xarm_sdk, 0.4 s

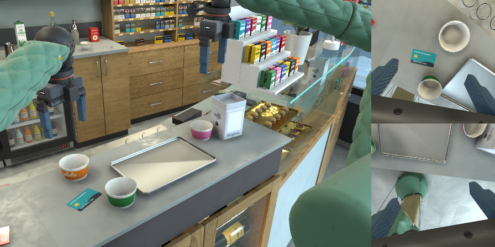R 505 -474 346, 0 0 -100, 0 -100 0, 110. L 785 -185 205, -1 1 -100, 0 -100 -1, 106. Camera 162 366 609, 40 -80 -45, -88 -46 4
right.set_servo_cartesian([504.8, -474.1, 346.3, -180.0, 0.2, 0.0])
right.set_gripper_position(850)
left.set_servo_cartesian([785.2, -184.6, 205.3, -179.7, 0.5, 0.1])
left.set_gripper_position(819)

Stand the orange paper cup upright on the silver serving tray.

right.set_servo_cartesian([503.5, -475.5, 346.1, -180.0, 0.0, 0.0])
left.set_servo_cartesian([818.8, -230.9, 123.8, -179.9, 0.0, 0.1])
